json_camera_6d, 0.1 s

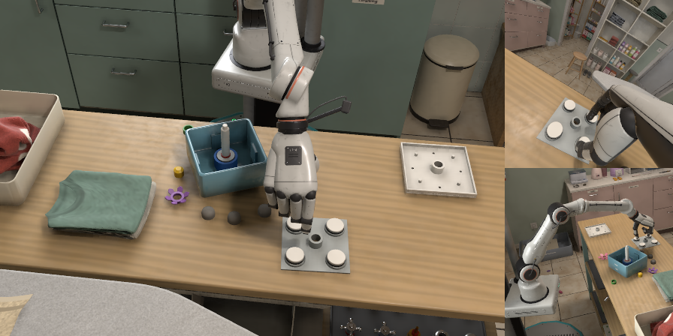R 119 100 1321, 12 70 70, -9 71 -70, 34, tips 21 28 177, 21 105 178, 9 61 105, -14 57 94, -30 56 85. Camera 1087, 1 -70 -72
{"arm": {"position": [0.119, 0.100, 1.321], "rotation": [0.989, -0.019, -0.149, -0.091, 0.713, -0.696], "gripper": 0.034, "thumb": [0.021, 0.028, 0.177], "index": [0.021, 0.105, 0.178], "middle": [0.009, 0.061, 0.105], "ring": [-0.014, 0.057, 0.094], "little": [-0.030, 0.056, 0.085]}}

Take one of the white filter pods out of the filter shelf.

{"arm": {"position": [0.107, 0.097, 1.342], "rotation": [0.996, 0.063, -0.066, -0.092, 0.715, -0.694], "gripper": 0.034, "thumb": [0.021, 0.028, 0.176], "index": [0.021, 0.105, 0.178], "middle": [0.009, 0.061, 0.105], "ring": [-0.014, 0.057, 0.094], "little": [-0.030, 0.056, 0.085]}}
